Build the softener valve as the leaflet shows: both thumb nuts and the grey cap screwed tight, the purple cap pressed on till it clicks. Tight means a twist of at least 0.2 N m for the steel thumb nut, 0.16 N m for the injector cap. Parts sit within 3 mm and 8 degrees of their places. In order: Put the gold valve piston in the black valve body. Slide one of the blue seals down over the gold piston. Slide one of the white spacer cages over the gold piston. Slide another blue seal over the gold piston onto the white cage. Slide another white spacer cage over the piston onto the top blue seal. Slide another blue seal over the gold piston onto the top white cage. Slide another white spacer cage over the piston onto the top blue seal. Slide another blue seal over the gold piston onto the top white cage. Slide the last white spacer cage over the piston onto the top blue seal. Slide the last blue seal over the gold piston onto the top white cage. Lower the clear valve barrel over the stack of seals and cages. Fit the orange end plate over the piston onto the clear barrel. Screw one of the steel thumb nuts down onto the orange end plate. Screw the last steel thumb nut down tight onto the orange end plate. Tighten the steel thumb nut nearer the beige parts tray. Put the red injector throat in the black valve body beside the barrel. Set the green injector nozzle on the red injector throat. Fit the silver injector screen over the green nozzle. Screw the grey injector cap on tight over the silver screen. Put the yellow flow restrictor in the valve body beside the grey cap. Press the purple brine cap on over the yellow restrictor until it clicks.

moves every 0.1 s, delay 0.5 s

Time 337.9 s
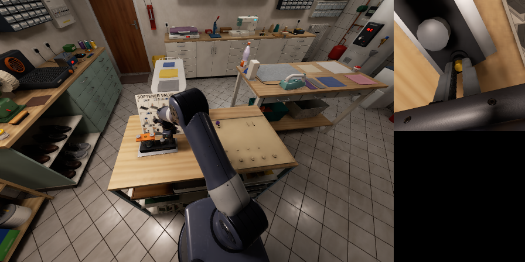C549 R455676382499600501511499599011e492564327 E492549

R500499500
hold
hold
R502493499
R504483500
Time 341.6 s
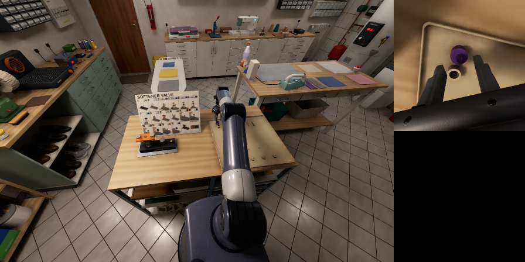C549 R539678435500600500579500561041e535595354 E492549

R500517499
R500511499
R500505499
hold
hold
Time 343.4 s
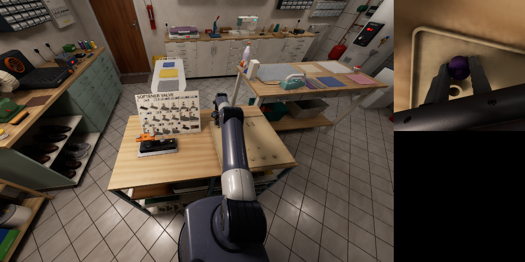C549 R538689435500600500579500561028e535601355 E492549

R457477472500490500500
R451483468500488500500
R450489467499486501500
R450492467499484501500
R451494468500484500500
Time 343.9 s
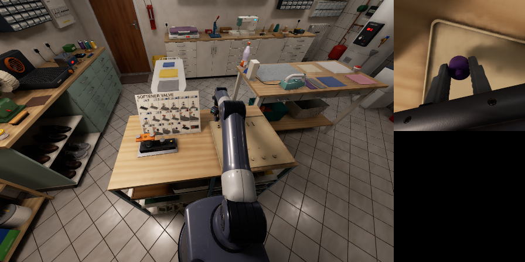C549 R532675431500600500577500564028e530584350 E492549

R449493467500483500500
R449493466500482501500
R451494467500483501500
R450494467500484500500
R449495467500485500500
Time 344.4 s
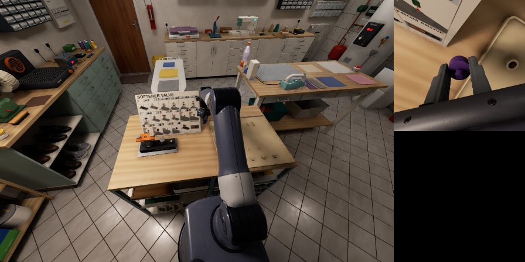C549 R505668414500600500558500581028e517567339 E492549

R452498469500486501500
R456501471500488501500
R464507475499491500500
R472512481499494500500
R482515488500497501500
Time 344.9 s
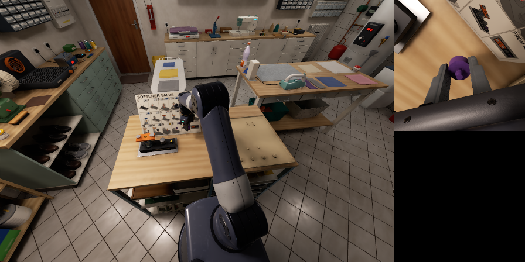C549 R476665396500600501529499596028e503560329 E492549

R493514494
R499510498
R501504499500500500500
hold
hold
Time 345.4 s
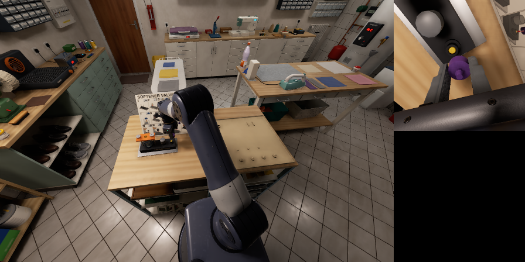C549 R456669383500600500512500599028e493561325 E492549

hold
hold
R502498500
hold
R502499500
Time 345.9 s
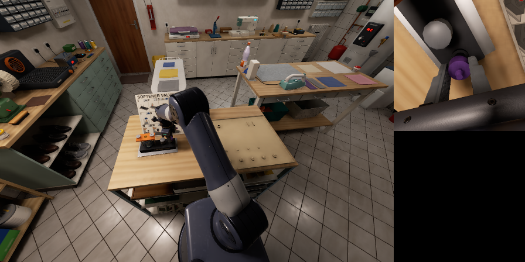C549 R455672382500600501511500599028e492563326 E492549

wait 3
R501501499
R501504499
R501505499
R501504499
R502504499
R502504499
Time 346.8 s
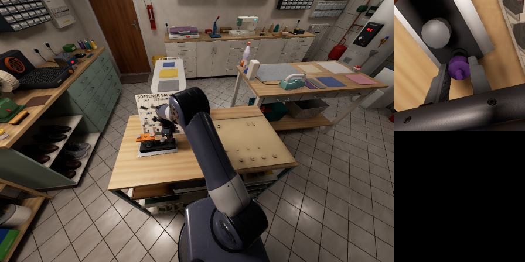C549 R455673382500600501511499599028e492563326 E492549

R501504499
R501504499
R501504500
R501504500
R501503499
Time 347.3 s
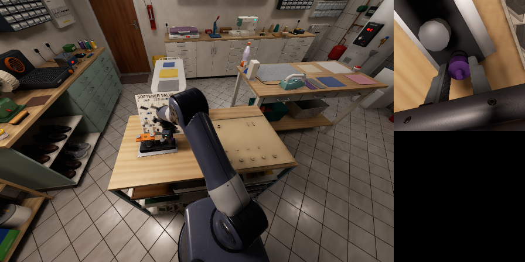C549 R455675382500600501511500599028e492564327 E492549

R501503499
R501504499
R501504499
R501506499
R501507499
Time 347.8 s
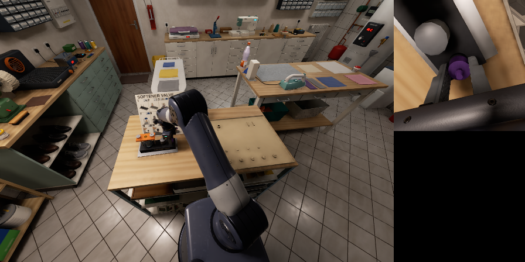C549 R455678382500600501511500599028e491566328 E492549

hold
hold
R501500500
hold
hold
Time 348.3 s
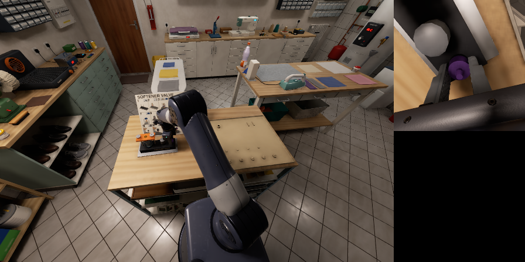C549 R455679383500600501511499599028e491566328 E492549

hold
hold
hold
R501499500
R502498500
hold
hold
hold
R501498499500500500517
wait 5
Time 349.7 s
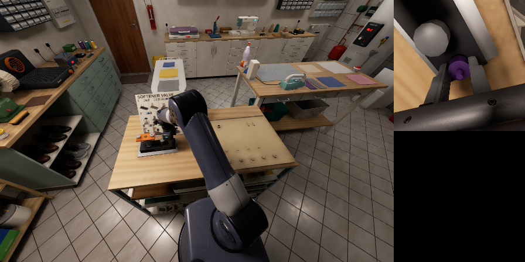C549 R455679382500600500511500599028e491566328 E492549

R502494500
R502486500
R501473499
R500460499
R501452499
R502447498
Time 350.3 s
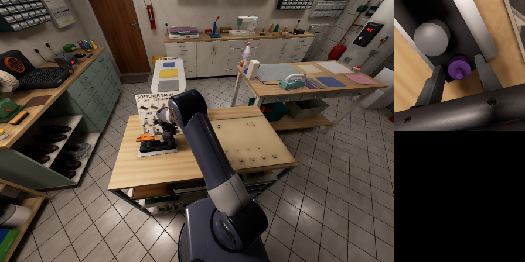C549 R455678382500600500511500599045e491565328 E492549

R503449496
R505457494
R506465492
R506473492
R505485493
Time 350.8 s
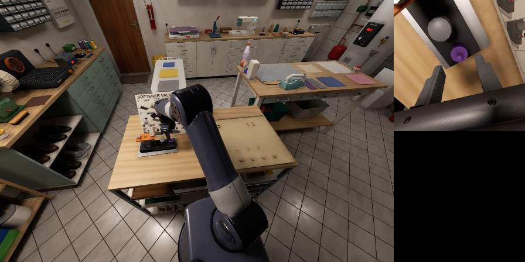C549 R455659382500600501511499599045e496555320 E492549

R504499495
R502506497
R501504499
hold
hold
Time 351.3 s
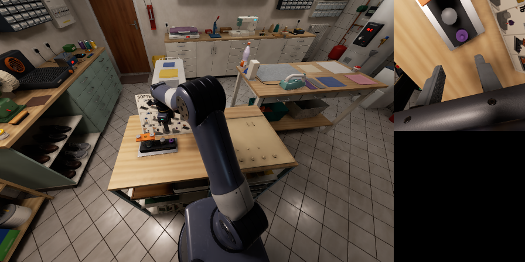C549 R457639379500600501511499599045e501548313 E492549

hold
hold
hold
hold
hold
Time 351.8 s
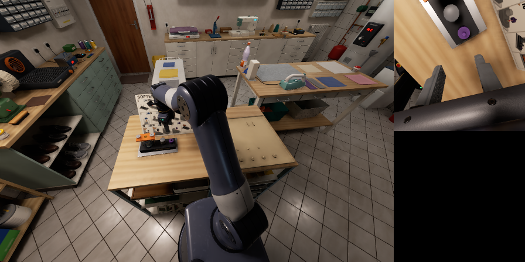C549 R458641378500600500511500599045e501548313 E492549

hold
hold
hold
hold
hold
